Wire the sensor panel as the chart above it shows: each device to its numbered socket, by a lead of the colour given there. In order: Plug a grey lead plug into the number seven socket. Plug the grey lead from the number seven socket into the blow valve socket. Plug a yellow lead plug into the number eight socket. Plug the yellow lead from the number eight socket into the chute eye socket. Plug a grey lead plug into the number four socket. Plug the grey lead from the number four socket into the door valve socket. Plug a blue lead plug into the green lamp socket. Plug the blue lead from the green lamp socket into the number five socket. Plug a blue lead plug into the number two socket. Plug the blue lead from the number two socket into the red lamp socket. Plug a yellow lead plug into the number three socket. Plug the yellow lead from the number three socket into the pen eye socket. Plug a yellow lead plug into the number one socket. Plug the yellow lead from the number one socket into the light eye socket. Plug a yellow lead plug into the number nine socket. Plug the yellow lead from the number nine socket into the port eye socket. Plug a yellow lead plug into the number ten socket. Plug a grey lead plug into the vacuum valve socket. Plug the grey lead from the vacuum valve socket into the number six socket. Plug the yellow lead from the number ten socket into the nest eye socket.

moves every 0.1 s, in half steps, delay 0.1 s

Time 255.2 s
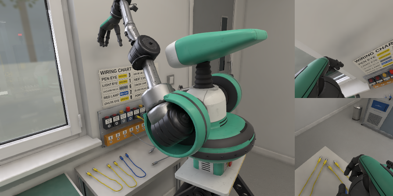C515 R561622550501584554584529454011t518528607i517566608m506544574r490540566l479539559e616559526 L454496495497600502579503439096t515512623i521394624m504394625r487393622l472396602e496506421

R510522493502526504500
R506524494502524502500
R502526494500522502500
R502528494500522500500
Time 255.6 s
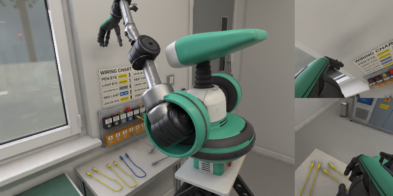C515 R563627549510583554573531439011t518528607i517566608m506544574r490540566l479539559e616560526 L454496495497600502579503439096t515512623i521394624m504394625r487393622l472396602e496506421

R500534494500522500500
R500542492500520500500e479498509
R498546492500518500500
R496548494502518500500
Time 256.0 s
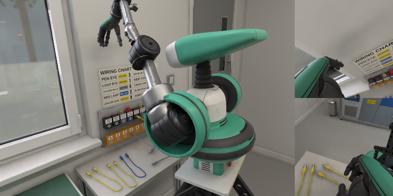C515 R564635547519583552563531428011t518528607i517566608m506544574r490540566l479539559e612560527 L454496495497600502579503439096t515512623i521394624m504394625r487393622l472396602e496506421

R496552492500520500500
R494552492500520500500
R492552492500520500500
R492548496500518500500
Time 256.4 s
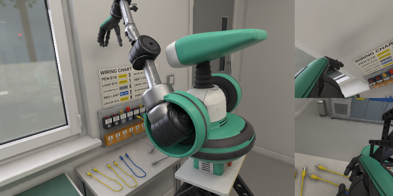C515 R563646545527583549552531420011t518528607i517566608m506544574r490540566l479539559e606561530 L454496495497600502579503439096t515512623i521394624m504394625r487393622l472396602e496506421

R490542499494512498500
R488538505490506497500
R483534509490502497500
R483528511492502496500
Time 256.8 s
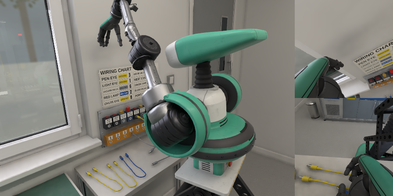C515 R561655545533584543544527414011t518528607i517566608m506544574r490540566l479539559e598564532 L454496495497600502579503439096t515512623i521394624m504394625r487393622l472396602e496506421

R483522511492502496500
R485518511494500498500
R490514507496500500500
R494508504496500500500
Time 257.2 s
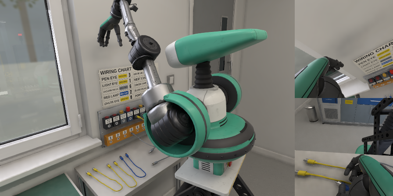C515 R558661547536585538544521412011t518528607i517566608m506544574r490540566l479539559e590568533 L454496495497600502579503439096t515512623i521394624m504394625r487393622l472396602e496506421

R498504502
hold
hold
hold
